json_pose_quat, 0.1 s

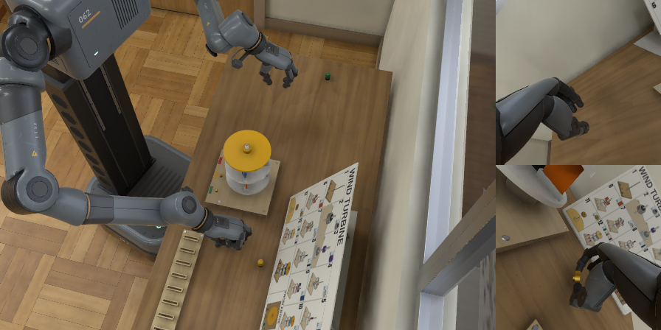R 571 -181 17, 21 -16 -96, 80 60 8, 10, tips 17 27 108, 25 63 109, 6 45 64, -14 42 57. L 434 261 156, 3 2 -100, -89 -46 -3, 30, tips 17 -23 124, 26 -70 125, 6 -70 124, -13 -40 67. Base. Camera 904 -566 1337, -29 40 -87, 84 55 -2
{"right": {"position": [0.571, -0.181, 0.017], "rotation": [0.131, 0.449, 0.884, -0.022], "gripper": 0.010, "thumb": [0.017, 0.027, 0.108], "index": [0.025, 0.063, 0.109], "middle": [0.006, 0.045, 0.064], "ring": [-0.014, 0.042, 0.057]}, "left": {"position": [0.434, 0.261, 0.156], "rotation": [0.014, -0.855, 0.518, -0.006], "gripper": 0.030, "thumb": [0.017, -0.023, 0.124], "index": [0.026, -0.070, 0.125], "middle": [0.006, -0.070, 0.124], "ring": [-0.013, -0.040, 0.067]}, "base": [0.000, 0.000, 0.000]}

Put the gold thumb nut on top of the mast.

{"right": {"position": [0.572, -0.181, 0.017], "rotation": [0.261, 0.437, 0.859, -0.054], "gripper": 0.000, "thumb": [0.017, 0.032, 0.106], "index": [0.024, 0.055, 0.106], "ring": [-0.013, 0.042, 0.057]}, "left": {"position": [0.435, 0.262, 0.156], "index": [0.025, -0.070, 0.125], "ring": [-0.013, -0.040, 0.066]}}
